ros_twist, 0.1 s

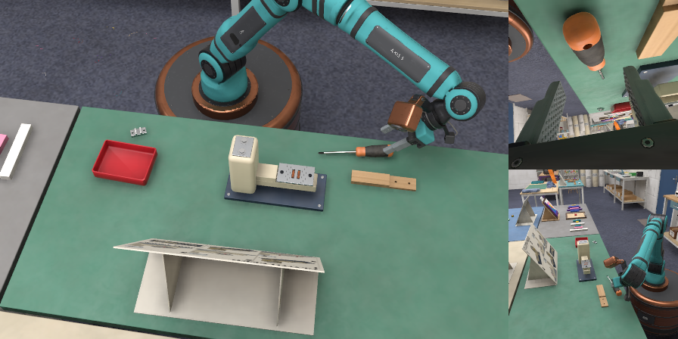R 577 555 68, 8 -70 -71, 99 11 0, 58. Camera 1518 351 1295, -54 -9 -83, -14 99 -2

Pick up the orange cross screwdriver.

twist: {linear: {x: 0.004, y: 0.003, z: -0.077}, angular: {x: 0.00, y: 0.00, z: 0.04}}
gripper: {position: 0.058}
